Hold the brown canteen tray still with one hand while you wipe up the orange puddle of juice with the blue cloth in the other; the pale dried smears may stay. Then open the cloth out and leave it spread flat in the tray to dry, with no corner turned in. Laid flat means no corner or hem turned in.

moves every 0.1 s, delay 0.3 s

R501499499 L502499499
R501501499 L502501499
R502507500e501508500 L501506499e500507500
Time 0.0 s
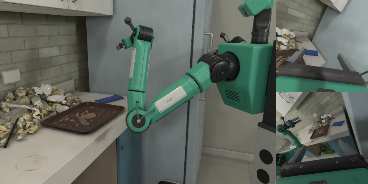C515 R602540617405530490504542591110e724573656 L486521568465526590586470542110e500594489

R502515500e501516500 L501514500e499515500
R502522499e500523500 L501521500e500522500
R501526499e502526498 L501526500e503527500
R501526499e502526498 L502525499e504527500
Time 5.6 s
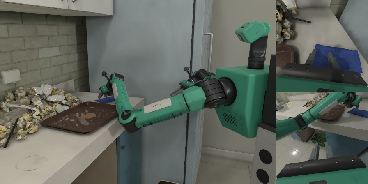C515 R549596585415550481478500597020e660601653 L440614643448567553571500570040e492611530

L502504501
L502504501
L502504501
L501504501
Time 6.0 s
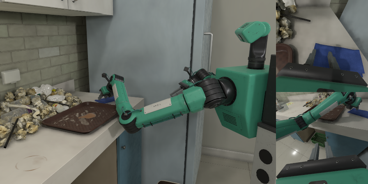C515 R549596585415550481478500597020e660601653 L439616643448567553571500570040e492611530

L501504500500499500500
L501504500
L502505500
L501498499
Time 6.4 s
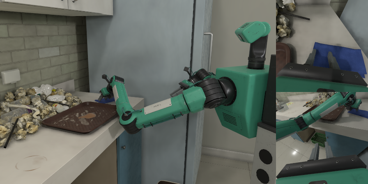C515 R549596585415550481478500597020e660601653 L439619644447567553571500571040e493613530

hold
L501499500
hold
hold
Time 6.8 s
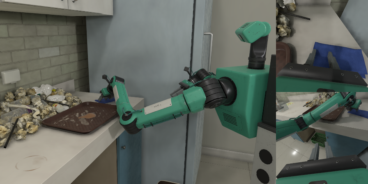C515 R549596585415550481478500597020e660601653 L439618644447567552570500571040e493613530

hold
L501499500500500500490
L501500500500500500490
L502500500500500500490
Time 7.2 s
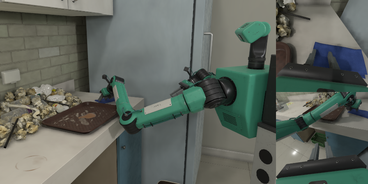C515 R549596585415550481478500597020e660601653 L439619644447567552570500571040e493612530

L502500499500500500490
L501500499500500500490
L501501499500500500490
L501501500500500500493
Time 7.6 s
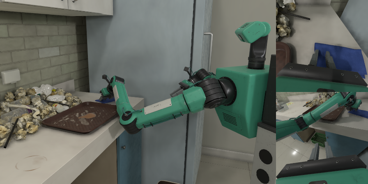C515 R549596585415550481478500597020e660601653 L440619644447567552570500571020e493613531

L501500500500500500495
hold
L501501500
hold
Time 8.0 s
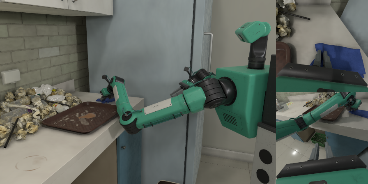C515 R549596585415550481478500597020e660601653 L440619644447566552570500571007e493613530

hold
R481502505499501503500 L499486496
R460504510499502506500 L498473491
R449505512499502508500 L498468482500498500500
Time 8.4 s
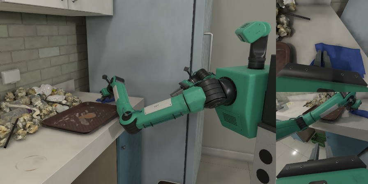C515 R549596585415550481478500597020e660601653 L440619644447566553570500571007e493613530

R450505512499502509500e479515484 L501475473500495500500
R452505513498502509500e479516482 L504485466500492500500
R452505513498502508500e478512482 L506494463500490501500
R451505513499502508500e476500485 L506499461500489501500
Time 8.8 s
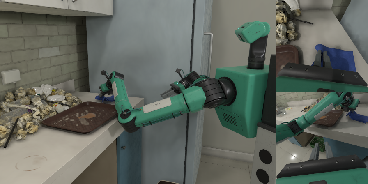C515 R533598589411543482480500598020e654604650 L438610639446567551569500572007e491610529

R451506512499503509500e475493487 L506500460500489501500
R452505511499503509500e474488487 L506500461501489500500
R455507507499502507500e474489485 L507500461501489500500
R461508503 L505502461500489501500
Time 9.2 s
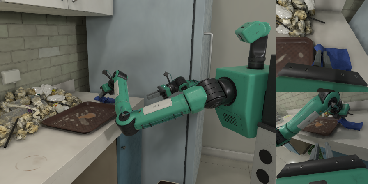C515 R512600594407532483482500598020e645607643 L440608624438566543558500582007e490608517

R467509500500501502500e475487484 L502504460500489501500
R471510497e476483485 L497508463500493500500
R472511496e476485483 L493512465
R472511495e475489479 L489515467
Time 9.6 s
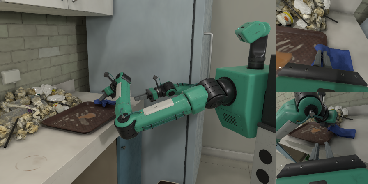C515 R494604597404525485484500599020e634603638 L442609608432565534545500589007e489606504

R474510495e477491478 L489514470
R485506497e485494485 L494508481
R496502499e495497494
Re498499498 L502499500
